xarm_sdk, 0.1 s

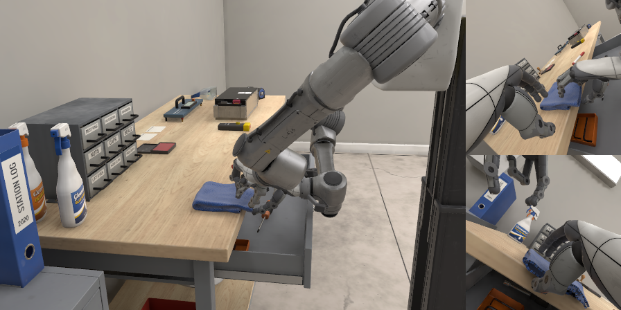R 457 185 177, 78 7 -62, 61 5 79, 52, tips 13 17 134, 26 84 135, 7 85 135, -11 44 71. L 441 299 257, 28 -38 -88, -52 72 -47, 51, tips 13 -17 134, 26 -85 136, 7 -84 135, -11 -44 71. Camera 282 1288 688, 18 -93 -32, -98 -18 -3
right.set_servo_cartesian([457.2, 184.9, 176.9, 128.1, 0.0, 94.9])
right.set_gripper_position(426)
right.move_thumb(13.0, 16.6, 133.9)
right.move_index(25.6, 84.4, 135.3)
right.move_middle(6.9, 85.2, 135.4)
right.move_ring(-10.6, 43.7, 71.1)
left.set_servo_cartesian([440.7, 299.3, 256.5, -152.1, 0.1, -144.0])
left.set_gripper_position(418)
left.move_thumb(13.1, -17.3, 134.4)
left.move_index(25.5, -84.6, 135.5)
left.move_middle(6.6, -84.3, 135.0)
left.move_ring(-10.9, -43.7, 71.4)

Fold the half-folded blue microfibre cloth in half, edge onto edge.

right.set_servo_cartesian([448.3, 182.3, 171.3, 128.1, 0.0, 97.3])
right.set_gripper_position(427)
right.move_thumb(12.8, 15.9, 134.3)
right.move_index(25.5, 84.8, 135.2)
right.move_middle(6.9, 85.7, 134.8)
right.move_ring(-10.6, 43.7, 70.9)
left.set_servo_cartesian([440.2, 299.0, 255.9, -152.1, 0.1, -144.0])
left.set_gripper_position(422)
left.move_thumb(12.8, -17.0, 134.4)
left.move_index(25.5, -84.9, 135.7)
left.move_middle(6.6, -84.8, 135.3)
left.move_ring(-10.9, -44.1, 71.4)
